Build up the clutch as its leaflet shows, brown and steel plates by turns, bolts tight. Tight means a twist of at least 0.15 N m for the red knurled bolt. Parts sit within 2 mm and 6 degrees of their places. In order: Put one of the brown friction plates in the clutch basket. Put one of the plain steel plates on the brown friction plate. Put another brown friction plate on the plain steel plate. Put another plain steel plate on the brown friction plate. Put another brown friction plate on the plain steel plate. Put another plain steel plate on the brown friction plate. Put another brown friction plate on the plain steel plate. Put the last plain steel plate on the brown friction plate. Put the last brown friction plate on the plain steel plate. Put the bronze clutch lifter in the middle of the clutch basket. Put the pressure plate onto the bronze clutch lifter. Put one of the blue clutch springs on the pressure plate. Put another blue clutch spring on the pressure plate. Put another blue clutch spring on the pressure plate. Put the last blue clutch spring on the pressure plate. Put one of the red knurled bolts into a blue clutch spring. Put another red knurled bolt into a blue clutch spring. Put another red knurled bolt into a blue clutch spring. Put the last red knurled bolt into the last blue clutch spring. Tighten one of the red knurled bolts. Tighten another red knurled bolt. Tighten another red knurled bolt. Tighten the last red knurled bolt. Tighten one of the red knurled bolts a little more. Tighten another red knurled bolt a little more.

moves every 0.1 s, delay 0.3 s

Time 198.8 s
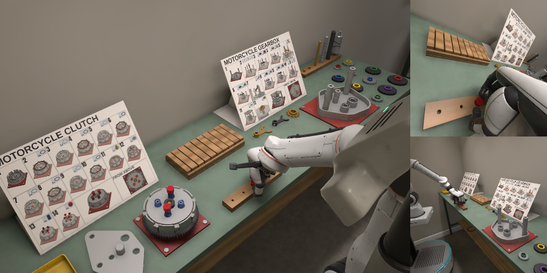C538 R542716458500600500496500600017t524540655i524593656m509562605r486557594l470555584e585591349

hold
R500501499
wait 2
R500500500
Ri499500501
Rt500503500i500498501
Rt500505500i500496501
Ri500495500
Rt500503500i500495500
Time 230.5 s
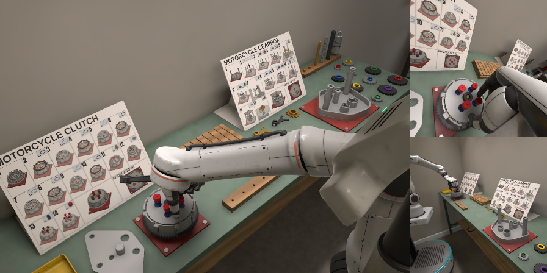C538 R481691419500600499505501600033t522528677i522603678m509562605r486557594l470556585e577591354

R517500500i499497500
R520500496i498495500
R522500491
R523500496i497487499
R518500507i498480498
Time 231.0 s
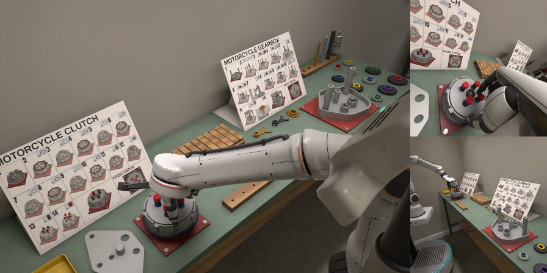C538 R481691416499600501503499600037t522528677i525611679m509562605r486557594l470556585e579591353

R499499517i499486498
R482499519i499499499
R474500507i500504500
R476500492i501505501
R490500485i500503501
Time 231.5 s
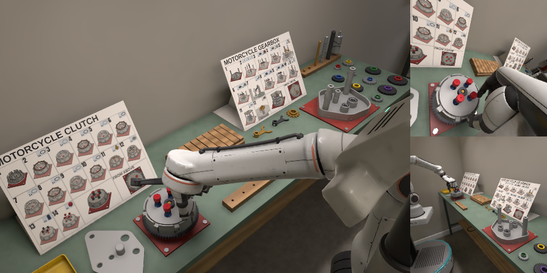C538 R486691419499600500505500600032t522528677i521599677m509562605r486557594l470556585e583591351

R505500486
R514499494
R517500500
R520500495i498496499
R523501489i496495499
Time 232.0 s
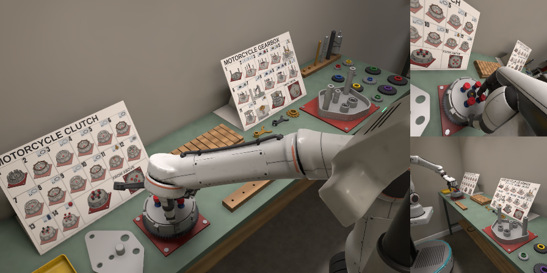C538 R480691415499600501504499600036t522528677i524608679m509562605r486557594l470556585e578591353

R526501495i494491498
R525501506i492482498
R504500515i497478498
R482498519i500496500
R474499509i501502500
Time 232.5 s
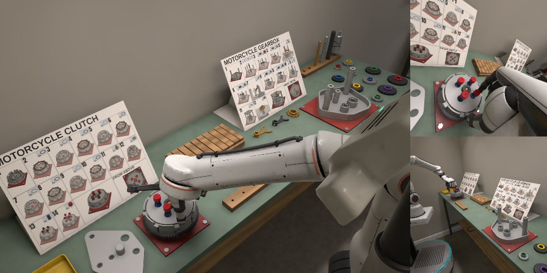C538 R489691415499600500504500600035t522528677i521605678m509562605r486557594l470556585e586591351

R476499495i501504501
R490500487
R505501487i500501500
R513500494
R516500500
